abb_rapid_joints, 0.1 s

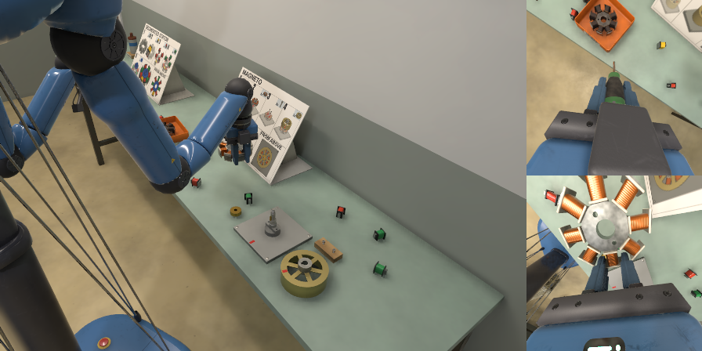R joints 0 14 99 0 -113 129, 513 -213 162, 0 0 -100, 78 -63 0, 26. L joints 6 -10 136 3 -95 -5, 450 243 241, 52 0 -85, 0 -100 0, 30. Torso joints 795. Base. Camera -334 -780 836, 70 40 -59, 50 -86 1
T_ROB_R: MoveAbsJ [-0.1,14.1,98.9,0.1,-113.0,128.9], vmax, fine, tool0;
T_ROB_R: g_MoveTo 25.8;
T_ROB_L: MoveAbsJ [6.0,-9.9,136.0,3.3,-94.6,-4.8], vmax, fine, tool0;
T_ROB_L: g_MoveTo 29.9;
Set_torso [794.6];
Set_base [0.0,0.0,0.0];

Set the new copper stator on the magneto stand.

T_ROB_R: MoveAbsJ [-0.2,14.0,99.4,0.4,-113.0,129.2], vmax, fine, tool0;
T_ROB_R: g_MoveTo 0.0;
T_ROB_L: MoveAbsJ [6.6,-10.0,136.0,3.7,-94.4,-5.2], vmax, fine, tool0;
T_ROB_L: g_MoveTo 0.4;
Set_base [-25.4,-36.9,-2.8];
